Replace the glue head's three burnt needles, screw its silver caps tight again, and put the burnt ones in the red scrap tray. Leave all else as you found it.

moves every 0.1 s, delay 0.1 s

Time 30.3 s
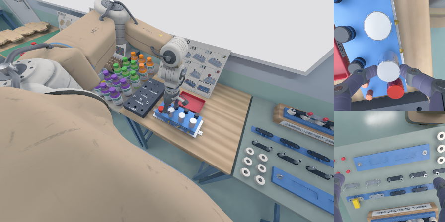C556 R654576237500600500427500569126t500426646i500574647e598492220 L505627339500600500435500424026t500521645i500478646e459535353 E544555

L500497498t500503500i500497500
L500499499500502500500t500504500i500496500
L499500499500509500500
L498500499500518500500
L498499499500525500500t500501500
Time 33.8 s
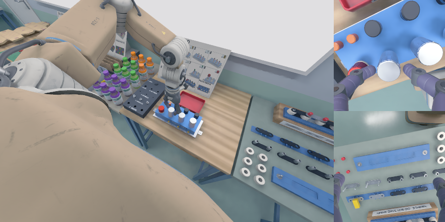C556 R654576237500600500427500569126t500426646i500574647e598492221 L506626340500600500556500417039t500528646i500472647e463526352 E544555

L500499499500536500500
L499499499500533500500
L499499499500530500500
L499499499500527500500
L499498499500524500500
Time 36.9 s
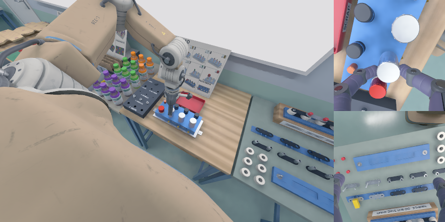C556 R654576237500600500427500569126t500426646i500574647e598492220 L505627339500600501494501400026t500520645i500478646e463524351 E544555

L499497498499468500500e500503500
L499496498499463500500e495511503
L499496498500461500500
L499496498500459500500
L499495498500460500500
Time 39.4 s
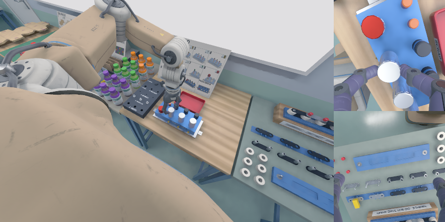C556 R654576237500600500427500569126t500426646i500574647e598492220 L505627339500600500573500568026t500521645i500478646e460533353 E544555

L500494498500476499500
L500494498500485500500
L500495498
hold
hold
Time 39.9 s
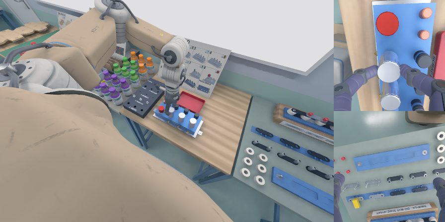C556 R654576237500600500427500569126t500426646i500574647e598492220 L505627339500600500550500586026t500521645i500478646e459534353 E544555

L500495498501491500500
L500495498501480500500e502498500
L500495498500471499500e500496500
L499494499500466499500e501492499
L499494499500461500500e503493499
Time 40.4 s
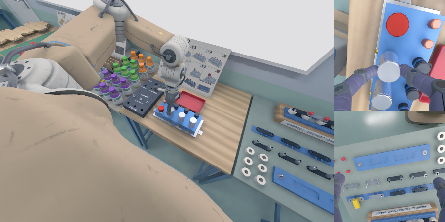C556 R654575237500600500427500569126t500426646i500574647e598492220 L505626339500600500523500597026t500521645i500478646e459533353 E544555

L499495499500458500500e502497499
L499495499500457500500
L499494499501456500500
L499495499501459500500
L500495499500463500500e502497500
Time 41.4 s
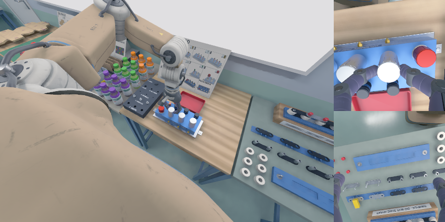C556 R654576237500600500427500569126t500426646i500574647e598492220 L505626339500600500419500558026t500520645i500478646e460532353 E544555

L500495499500500500500
L500495499500498500500
L500495499500490500500
L500495499500481500500
L500495498500472500500
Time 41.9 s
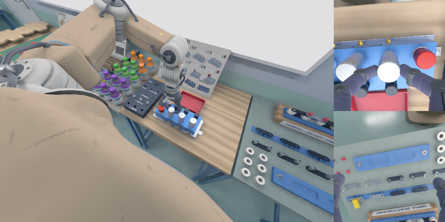C556 R654576237500600500427500569126t500426646i500574647e598492220 L505626339500600500414500551026t500520645i500478646e460532353 E544555

L500495498501466500500
L500495499501461500500
L500495499500458500500e503495499
L500495499500456500500e504491499
L500495499500457500500e503494499
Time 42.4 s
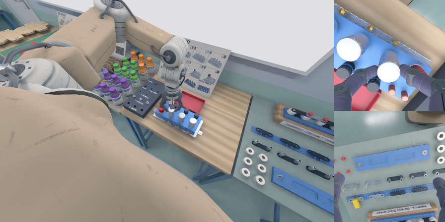C556 R654576237500600500427500569126t500426646i500574647e598492221 L505626339500600500401500488025t500521645i500478646e459534353 E544555

L500495499500459500500
L499495499500462500500
L499495499500468500500
L499495499500474500500
L499495499500485500500
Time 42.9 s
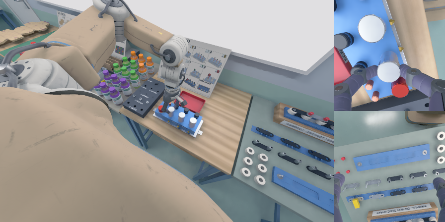C556 R654575237500600500427500569126t500426646i500574647e598492220 L505625339500600500428500430025t500520645i500478646e459533353 E544555

L499495499500494500500
hold
hold
L499496499t500473487i500540478
L499497499t500490497i500515495
L500499499t500501500i500499500
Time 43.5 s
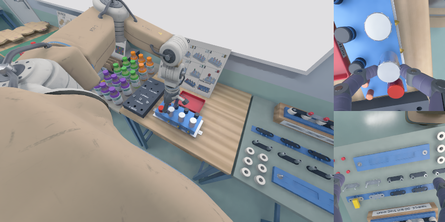C556 R654575237500600500427500569126t500426646i500574647e598491220 L505625339501600500435500424026t500521645i500478646e459533353 E544555

L500500499500501501500t500503500i500497500
L499500498500509501500t500504500i500496500
L499499499500519500500
L499499499500526500500e502496500
L498499499500529500500t500501500i500499500e503495499
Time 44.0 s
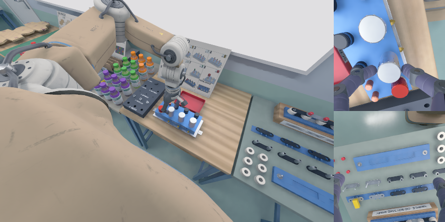C556 R654575237500600500427500569126t500426646i500574647e598492220 L505626339500600500423500436036t500526646i500474647e459533353 E544555

L499499498500531500500t500502500i500499500
L499499499500534500500
L500498499500537500500i500499500
L500499499500538500500
L499499499500541500500e504495499
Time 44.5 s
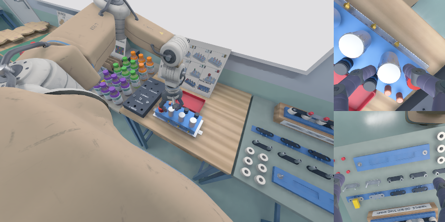C556 R654575237500600500427500569126t500426646i500574647e598491220 L505625339500600500401500490039t500528646i500472647e460531353 E544555

L499499500500544500500
L499498500500546500500
L499499499500547500500
L499498499500549500500
L499498499500550500500e504493499
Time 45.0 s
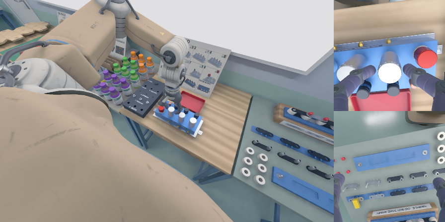C556 R654575237500600500427500569126t500426646i500574647e598492221 L505626339500600500423500564039t500528646i500472647e461530353 E544555

L499498499500552500500e505492498
L500498500500553500500e506493498
L499499500500553500500
L499498500500554500500
L499499499500555500500
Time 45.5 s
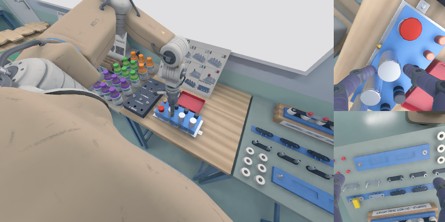C556 R654576237500600500427500569126t500426646i500574647e598492221 L505626340500600500505500600039t500528646i500472647e462527352 E544555

L500498498500555499500
L500499498500555499500e501502500
L499499499501554500500
L499499500501553500500
L499498499500554500500
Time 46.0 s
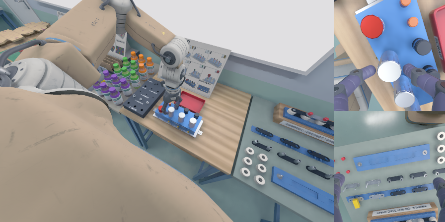C556 R654576237500600500427500569126t500426646i500574647e598492221 L505626340500600500585500553039t500528646i500472647e462526352 E544555

L499498499500552500500e500501500
L499498499500551500500e500502500
L499499499500551500500
L499499499500549500500
L499499498500547500500e500504501
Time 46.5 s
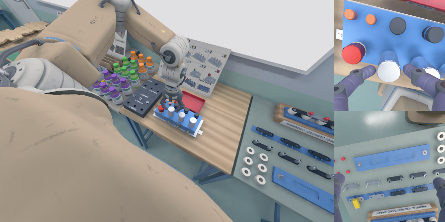C556 R654575237500600500427500569126t500426646i500574647e598491220 L506625340500600500594500465039t500528646i500472647e462525352 E544555

L499499499500544500500
L499499499500543500500
L499499499500541499500
L499499499500538499500
L499499499500536500500
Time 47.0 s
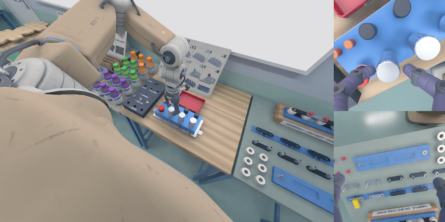C556 R654575237500600500427500569126t500426646i500574647e598492220 L505626339500600500543500410039t500528646i500472647e462526352 E544555

L499499499500532500500
L499498499500530500500
L499498499500527500500
L499498499500524500500
L499499499500515500500
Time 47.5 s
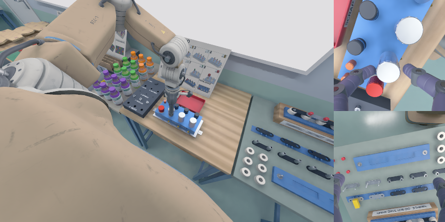C556 R654575237500600500427500569126t500426646i500574647e598492220 L505626339500600500491500400039t500528646i500472647e463524352 E544555

hold
hold
hold
Lt500496500i500505500
hold
Lt500496500i500505500
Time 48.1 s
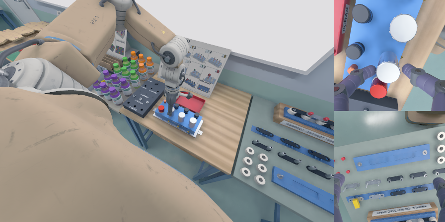C556 R654575237500600500427500569126t500426646i500574647e598492220 L505626339500600500482500402035t500526646i500474647e463524352 E544555

Lt500496501i500499500
Lt500496501i500499500
Lt500495498i500511497
Lt500481491i500533486
Lt500469483i500548472
Lt500466481i500551467
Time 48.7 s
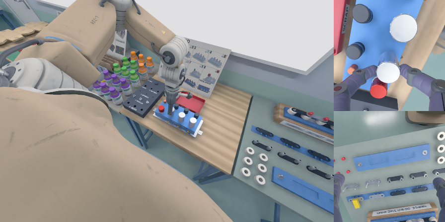C556 R654575237500600500427500569126t500426646i500574647e598492220 L505626339500600500482500402028t500521645i500477646e463524352 E544555

Lt500465481
hold
hold
Lt500466481
hold
L499497499
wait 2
L499497499500492500500e503497499
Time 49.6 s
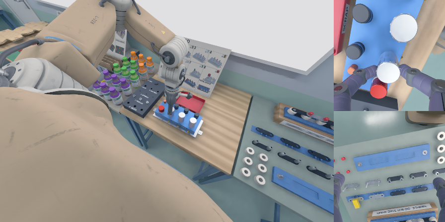C556 R654575237500600500427500569126t500426646i500574647e598492220 L505626339500600500482500402026t500520645i500478646e463524352 E544555

L499496498500482500500
L499496498500473500500
L499496498500468500500
L499495498500463500500
L499495498500460500500
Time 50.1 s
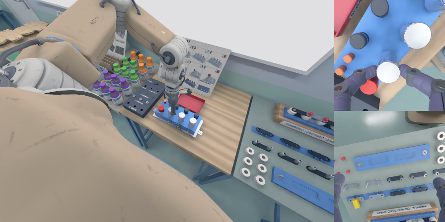C556 R654575237500600500427500569126t500426646i500574647e598492220 L505626339500600500522500403026t500520645i500478646e463525351 E544555

L499495498500459500500
L499495498500459500500
L499494498500461500500e500500500
L499494498500465500500e501499500
L499494498500470500500e501499500
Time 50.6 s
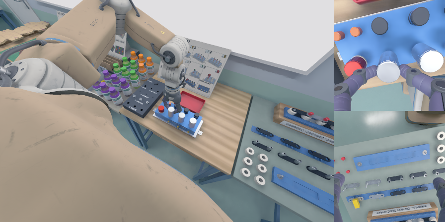C556 R654575237500600500427500569126t500426646i500574647e598491220 L505626339500600500580500439026t500521645i500478646e462527352 E544555

L499494498500475500500
L499494498500485500500
hold
hold
L500494498500491500500
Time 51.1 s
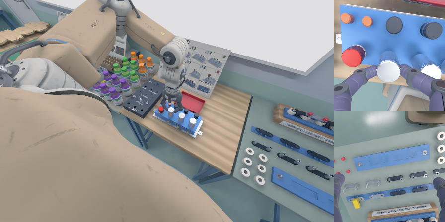C556 R654576237500600500427500569126t500426646i500574647e598492220 L505626339500600500594500465026t500521645i500478646e461528352 E544555

L500494498500481500500
L500494498500473500500
L499494498500468500500
L500494498500463500500
L500494498500460500500
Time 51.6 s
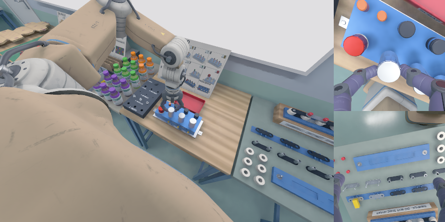C556 R654576237500600500427500569126t500426646i500574647e598492220 L505626339500600500600500504026t500521645i500478646e461529352 E544555

L500494499501458499500
L499494499501458500500e500499500
L499498500500461500500e502501499
L500499500500465500500e501502500
L500498500500470500500
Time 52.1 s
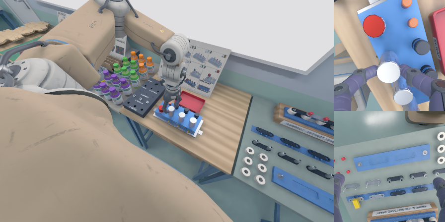C556 R654575237500600500427500569126t500426646i500574647e598491221 L505624340500600500573500568026t500520645i500478646e460529353 E544555

L499498499500476500500
L499499499500486500500
hold
L499499499500499500500
hold
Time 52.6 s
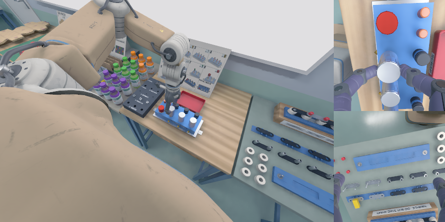C556 R654575237500600500427500569126t500426646i500574647e598491220 L505624340500600500550500586026t500520645i500478646e460530353 E544555

L499498499
hold
L500495499
L499491499
L499488499
L499486499
L499485499e501489499
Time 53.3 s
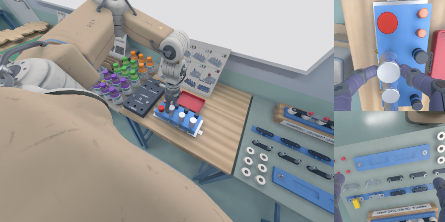C556 R654575237500600500427500569126t500426646i500574647e598491220 L505621340500600500551500586026t500520645i500478646e459529353 E544555

L499485500e501486498
L500485500e501485498
L500486499e501488497
L500486499e501490498
L498489498e500494499
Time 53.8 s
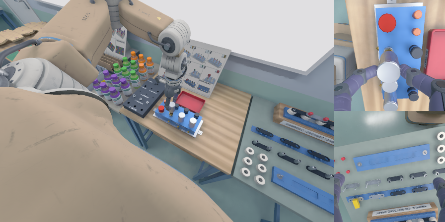C556 R654575237500600500427500569126t500426646i500574647e598492220 L506615340500600500551499586026t500520645i500478646e459523352 E544555

L499492499
hold
hold
hold
hold
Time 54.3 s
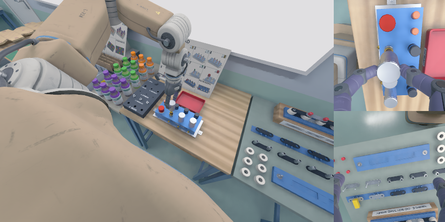C556 R654576237500600500427500569126t500426646i500574647e598492221 L505613340500600500551500586026t500520645i500478646e458521352 E544555

hold
L499499498
hold
L499499499
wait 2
L499497505
L499494513
L498493519
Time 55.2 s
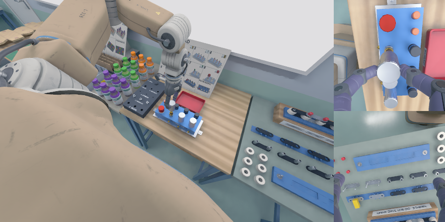C556 R654576237500600500427500569126t500426646i500574647e598492221 L505613341500600500551500586026t500520645i500478646e458521352 E544555

L498494524
L499497527
L499498530
L499500533
L500500535
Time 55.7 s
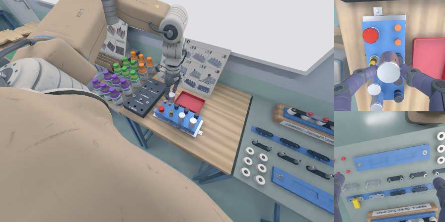C556 R654575237500600500427500569126t500426646i500574647e598492221 L505611353500600500551500586026t500520645i500478646e456521352 E544555

L501501534
L501501535
L500503536
L500505536
L499512533
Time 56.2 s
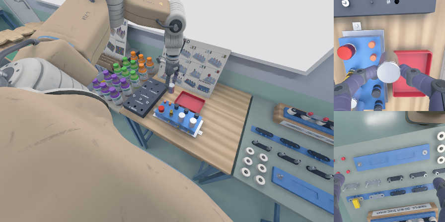C556 R654575237500600500427500569126t500426646i500574647e598492221 L505612372500600499551501586026t500520645i500478646e459523352 E544555

L499519527
L499526519
L498530511
L499533504
L499531500
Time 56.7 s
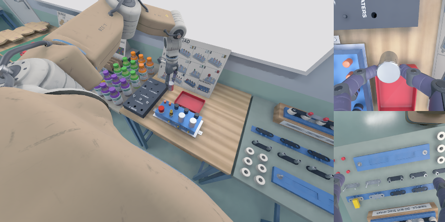C556 R654575237500600500427500569126t500426646i500574647e598492220 L505624385500600499551501586026t500520645i500478646e467531352 E544555

L499528498
L499524498
L500521498
L500517498
L500509499
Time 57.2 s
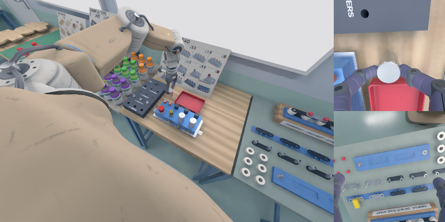C556 R654575237500600500427500569126t500426646i500574647e598492220 L505638385500600500551500586026t500520645i500478646e471541351 E544555

L499502499
hold
hold
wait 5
L499499497
L499500497
